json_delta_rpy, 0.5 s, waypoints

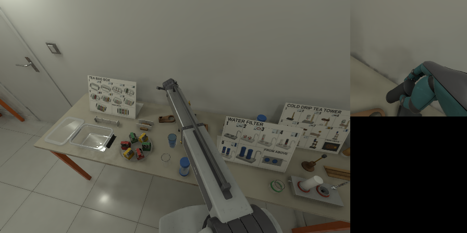R 895 152 173, 0 0 -100, 94 -34 0, 31, tips 15 23 122, 24 69 123, 6 69 123, -8 28 64, -17 31 56. Base. Head -2 48. Camera 34 169 914, 67 -2 -74, -4 -100 0

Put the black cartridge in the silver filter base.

{"arm": {"position": {"x": -97.2, "y": -5.0, "z": 73.5}, "rotation": {"roll": 0.1, "pitch": 0.1, "yaw": -0.7}, "grip": 0.18, "thumb": {"thumb_x": 2.1, "thumb_y": 22.0, "thumb_z": -7.0}, "index": {"index_x": -1.8, "index_y": -12.5, "index_z": -2.7}, "middle": {"middle_x": -0.3, "middle_y": -11.5, "middle_z": -3.9}, "ring": {"ring_x": -0.1, "ring_y": 0.1, "ring_z": -1.7}, "little": {"little_x": 0.7, "little_y": -0.4, "little_z": 1.4}}, "base": {"forward": -0.1, "left": 0.1, "turn_left": 0.0}}
